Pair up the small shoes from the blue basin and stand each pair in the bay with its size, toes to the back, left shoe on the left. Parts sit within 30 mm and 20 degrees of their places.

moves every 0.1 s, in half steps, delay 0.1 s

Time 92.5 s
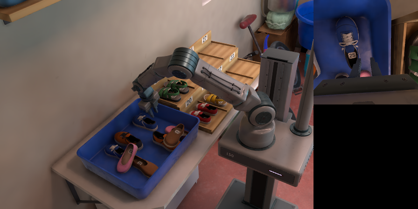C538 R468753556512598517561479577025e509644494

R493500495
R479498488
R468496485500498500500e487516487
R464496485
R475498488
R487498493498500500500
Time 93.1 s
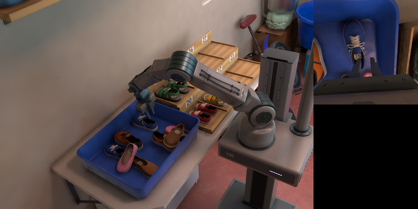C538 R462753553512598517560479577025e507647492

R498500498
hold
hold
R504516502
R509532505502502500500
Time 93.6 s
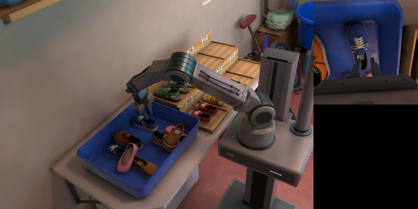C538 R461752553512598517560479577025e507647492

R509544507
R507544507
R505536508
R505524506
R502512502
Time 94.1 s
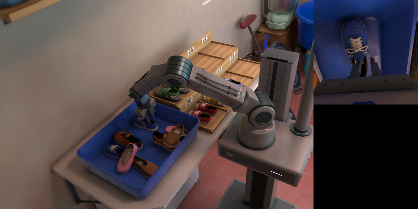C538 R462762554513598517561479576025e504652493

R500508500
R500504500
hold
R500502500500500500475
hold
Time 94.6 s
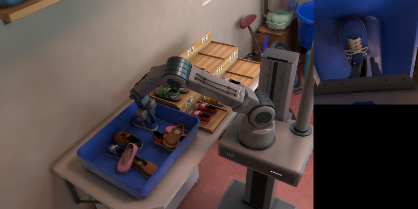C538 R463764555512598517561479577025e503653494

hold
hold
R500500500
R500486500
R500470500
R500448500
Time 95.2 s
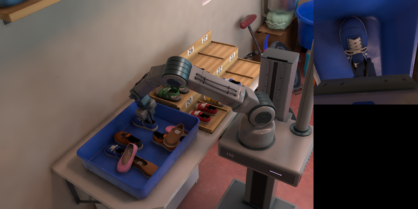C538 R463763555513598517561479576007e503652494

R502432500
R502426500
R500428500
R498438500
R498452500
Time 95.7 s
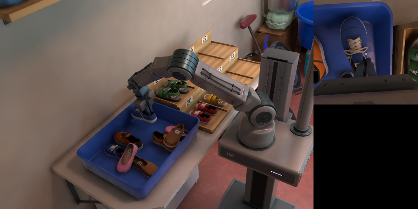C538 R463747555512598517561479577007e510644492

R500472500
hold
hold
hold
R502480500
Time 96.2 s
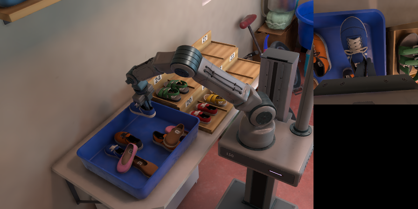C538 R463740555513598517561479577007e512641492

R502458502
R507438505
R513432513
R522430522498500500500
R529434529498500502500
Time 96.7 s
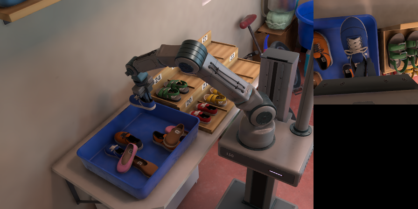C538 R465727557512598517561479577007e517637492

R538442536
R546450542
R553460549
R560468554498500502500
R566476560
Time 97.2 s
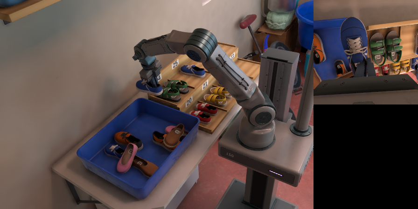C538 R476714567511598516561480577007e526629496

R573482565
R577490571
R580496574500500502500
R582500576e515496535
R584502574
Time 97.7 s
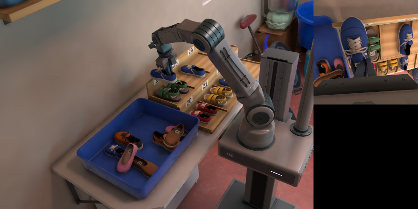C538 R496711586509598515561482577007e533625505

R582508574
R580512574500500502500
R575520571
R569528564
R555538551
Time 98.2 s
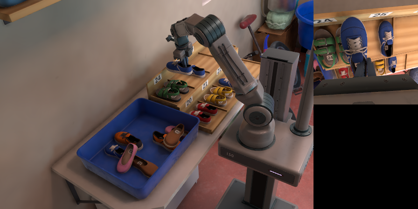C538 R517715605509599515561483577007e536626516

R542546540
R529558527
R518568516
R505568510
R497560508500500500500
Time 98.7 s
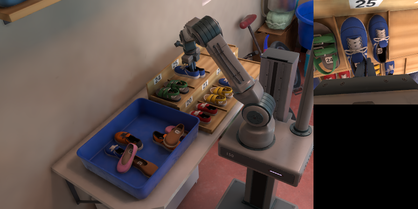C538 R526730613509598515561483577007e534631526

R491544507
R489528507
R492514503
hold
hold
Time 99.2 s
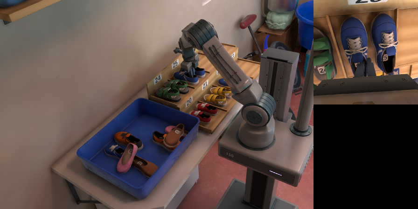C538 R524739615509598515561483577007e530636531

hold
R500498500500500500515
hold
hold
hold
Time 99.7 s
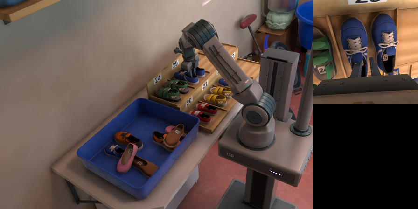C538 R524738615509598515561483577022e530636531

R500498500
R498484498
R497464494
R495446490
R493438487500498500500
R483450474500492498500
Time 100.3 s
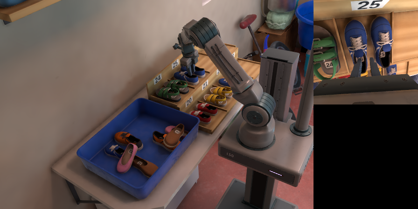C538 R523730613509598515561483577022e532633528

R470470457499486494500
R455488436501480492500
R444498423501476492540
R439504414501472492540
R437504410499470490528
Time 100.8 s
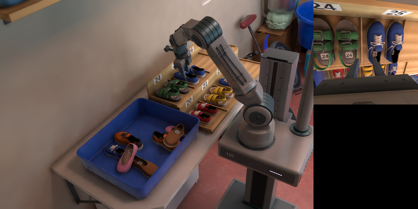C538 R512725598511598518547479586051e534627517

R437506408499468488500e490492441
R437506408501468488500e490496443
R437504408501468490500e493498446
R437504410499468488500
R435504410499468488500
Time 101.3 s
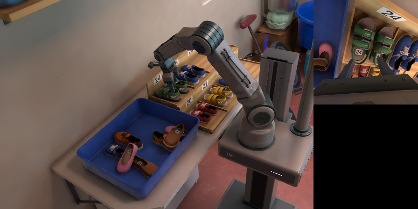C538 R496726574515596522518475595064e532625501

R433506408499466486500
R435504408497466486500
R439504410497466486500
R439504412497468486500
R437506410497468486500
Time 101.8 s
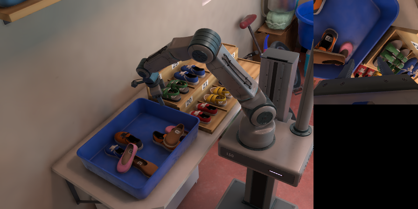C538 R479727550520595526485477596064e529627490

R437506410497466486500
R437504412497466486500
R439504410496468484500
R439506410496468484500
R437506410497468486500
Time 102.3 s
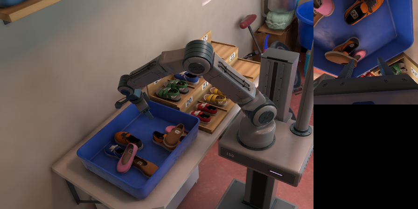C538 R462728526525592530454484587064e522633482

R437504410497470486500
R437506410496472484500
R437512412496472484500
R444520417495474486500
R450530427495476488500
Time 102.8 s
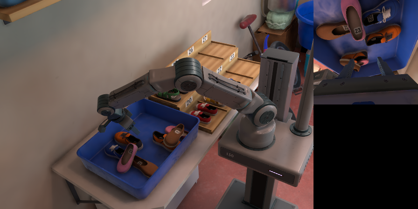C538 R446730503529590534431495572064e512644474

R460540444495480490500
R470548459497484492500
R484548478497488494500
R493540491498490496500
R498522498
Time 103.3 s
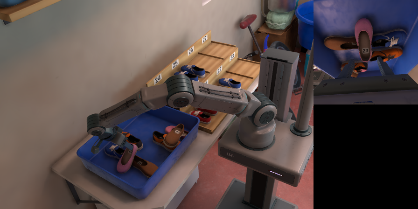C538 R438741491530588536421503561064e503658470

R500508500
R500500500500500500500
hold
R500500500
R500500498502500500504
R499496490506498503500
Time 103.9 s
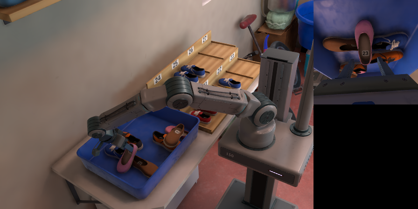C538 R438743491530588536420503559064e502660470

R496492484509496507497
R497492486507496507500
hold
hold
hold
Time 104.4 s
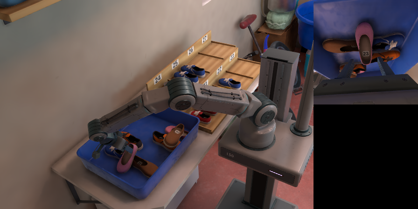C538 R437742488526587541418497558065e504658466

hold
hold
hold
R505514508
R509528513502498500500
R512542521
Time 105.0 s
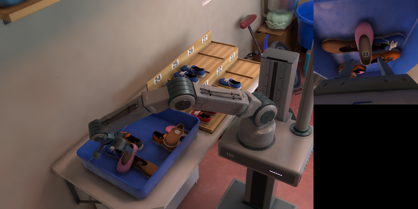C538 R438744489526587541418497558065e504658466

R512546521502498502500
R512546521e497508492
R510538519
R507528513
R507520511
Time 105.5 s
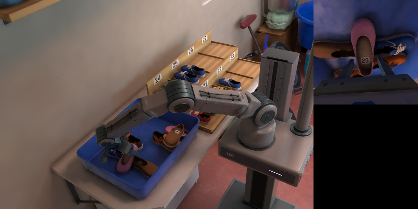C538 R441755495525587542418496557065e503661466

R505510506
R502504502
hold
R500500500500500500460
R500500500500500500460
R500500500500500500460
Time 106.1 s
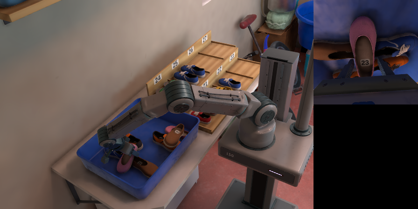C538 R441757496525587542418496556057e502661466

R500500500500500500490
R500492500502500500490
R500478500502500500490
R500462500
R502450500
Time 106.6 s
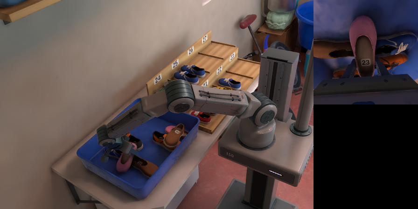C538 R441754496525587543418496556050e503660466

R502448500
R500452500
R500466500
R500484500
hold
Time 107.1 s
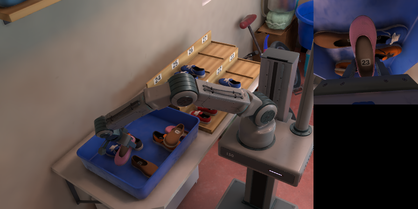C538 R442743496525587543418496557050e506655467

hold
hold
R506482503498502504500
R515466509499506506500
R536458523499510506500
R558466534499514508500
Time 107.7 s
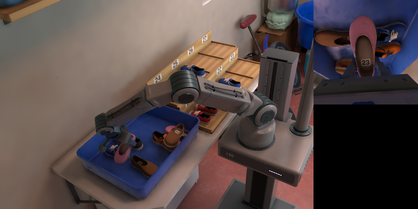C538 R443740497524587542419494558050e508651467

R579478550499518510500
R598488561499522512500
R607496566499524514500
R609498568497526514500
R609500568497528514500
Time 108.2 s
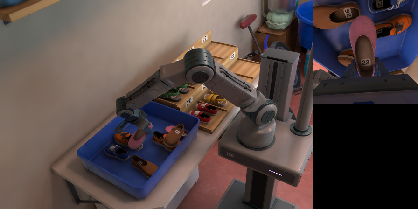C538 R464735510521590538431487571050e523634472

R609500566497528514500
R607500566497528514500
R607500568497528512500
R606500574497530512500
R606498574497530512500
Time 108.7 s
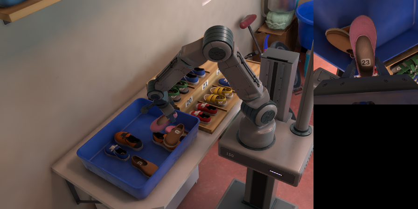C538 R493735528518594530453481586050e540621482

R604498576497532512500
R600500576495532513500
R598500579495532513500
R599498583495530513500
R599498583497530510500
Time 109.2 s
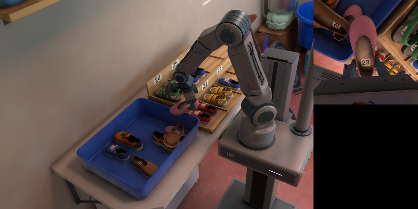C538 R519735548514597522482481596050e555614494

R595500585497532510500
R593502585495532509500
R595502589495532509500
R595500589495530509500
R591500591495530509500
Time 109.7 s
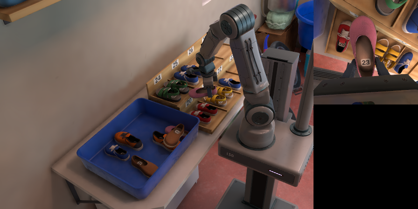C538 R545736570510599514512485598050e558614505

R589500592495530507500
R588500592495530507500
R588502592495530507500
R588504592495528507500
R581510586496524504500
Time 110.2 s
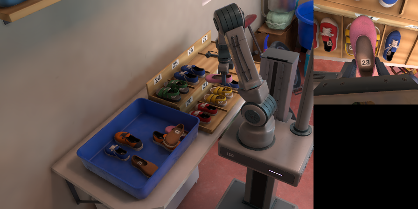C538 R569736595506600506539493592050e555620525

R572518575496522504500
R556532557496520502500
R542544542498516502500e501546566
R522544524498512502500
R509536511500508500500
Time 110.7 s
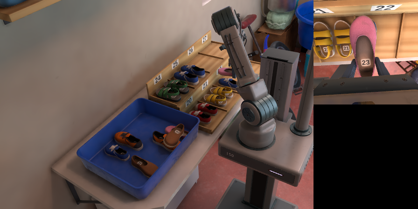C538 R586743613503600500556498583050e556632547

R502520502500504500500
hold
hold
hold
hold
B499500500
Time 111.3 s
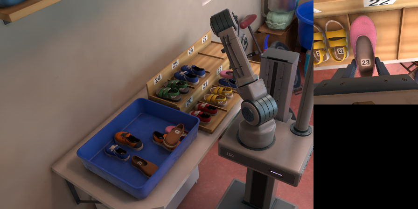C538 R587748614502600500559499581050e556635551

B492500500
B479500499
B463500498
B451500497
B443500497
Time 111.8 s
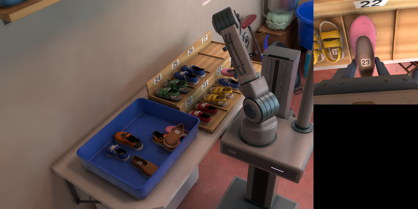C538 R591747620503600500559498581050e560635558

B440500497
B442500497
B448500497
B459500498
B473500499
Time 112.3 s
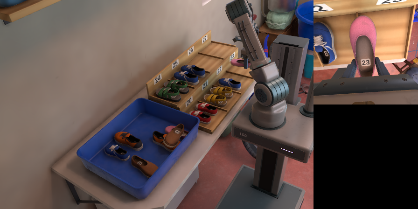C538 R610748645502600500560499580050e578635582

hold
hold
hold
hold
hold
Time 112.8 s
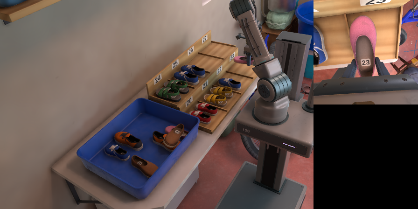C538 R614747650502600500560499580050e582635588

hold
hold
R500516500 B500500500
R500532498
R500550496
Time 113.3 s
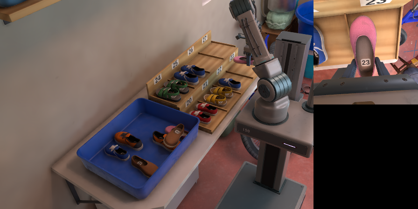C538 R614749650502600500560499580050e582636588

R498558496
R492556501
R488544505
R487532507
R491522507
